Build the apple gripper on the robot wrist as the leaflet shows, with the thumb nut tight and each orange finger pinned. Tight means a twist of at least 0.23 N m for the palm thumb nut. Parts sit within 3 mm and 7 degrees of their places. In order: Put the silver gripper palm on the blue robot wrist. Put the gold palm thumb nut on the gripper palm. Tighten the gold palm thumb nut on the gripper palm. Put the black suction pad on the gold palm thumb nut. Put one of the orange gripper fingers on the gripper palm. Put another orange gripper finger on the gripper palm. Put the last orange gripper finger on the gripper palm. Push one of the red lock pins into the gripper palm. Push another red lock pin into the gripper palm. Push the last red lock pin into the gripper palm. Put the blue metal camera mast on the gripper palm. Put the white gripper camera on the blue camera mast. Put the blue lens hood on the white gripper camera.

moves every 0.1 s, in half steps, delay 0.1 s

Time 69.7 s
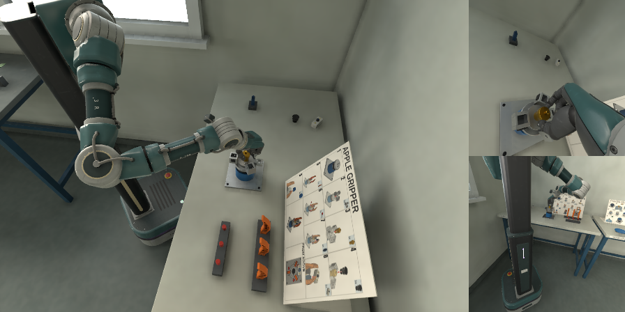C553 R507683391499600499584501554011t512528623i515565625m507543565r491541557l479540552e413632342

R496498507500602500500e468592566
R496498507500612500500
R498498509499618499500i503481494m500501499r500502499l500501500
R499498510499620499500
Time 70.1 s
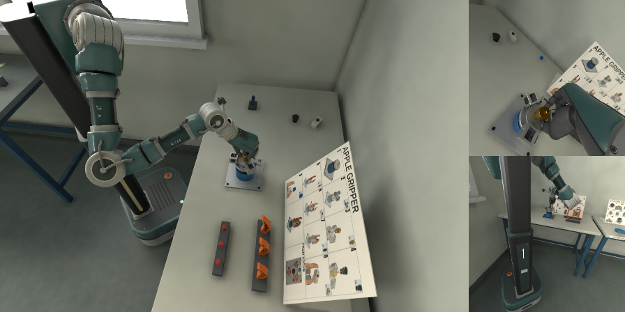C553 R506683390499600500597501476012t513528624i515566625m507545563r490542556l478541551e410652359

R499498510500620500500
R502498510499616501500e573556613
R502496510499578501500e560530575
R502496510497532500500
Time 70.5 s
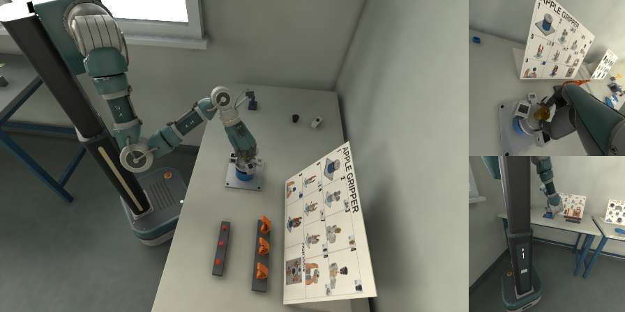C553 R506683391500600501553501415012t513529623i515566625m507545562r490543556l478542551e421664380

Rt508518495
R503496508500500500500
R499498501500500500500
hold
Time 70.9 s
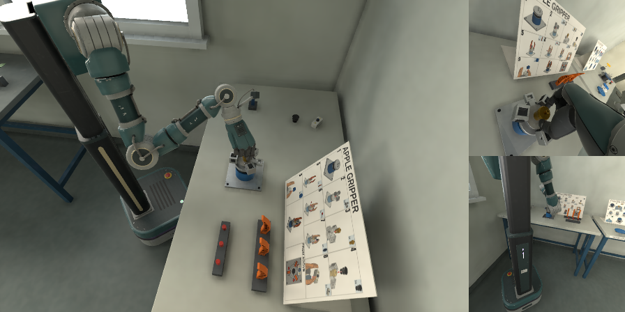C553 R505683391500600500550500413012t514528624i515566625m507545562r490543556l478542551e422665380

hold
hold
R499500501
hold
hold
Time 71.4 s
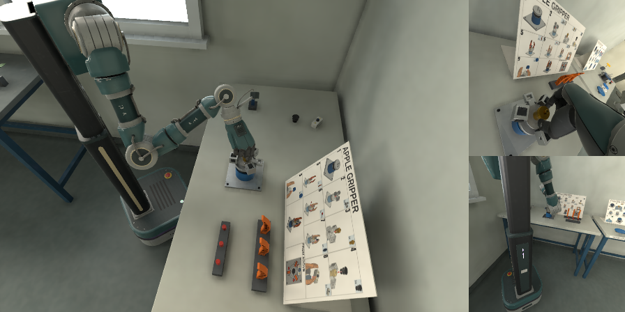C553 R505683390500600500550500413012t516528624i515565625m507545562r490543556l478542551e421665380

hold
hold
R499500501t503519494i503482494
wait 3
R503500505500496500500t501512497i502488497
R505500510500490500500t500503499i500497499
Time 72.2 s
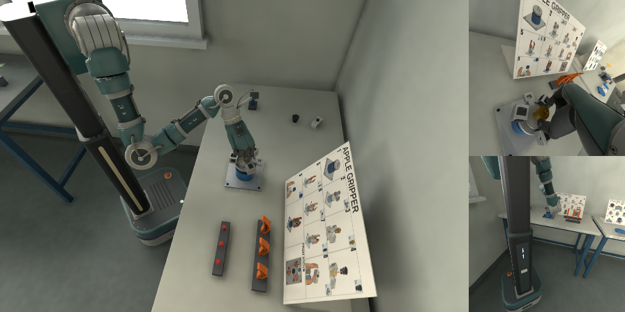C553 R505683391500600500551500414013t516528624i515566625m507545562r490543556l478542551e421665380

R505498510500482500500t500499500i500501500
R505498507500470500500t501498500
R502500504500438500500t502498500i501500500
R497500503500408500500t501498500i500501500e448452405
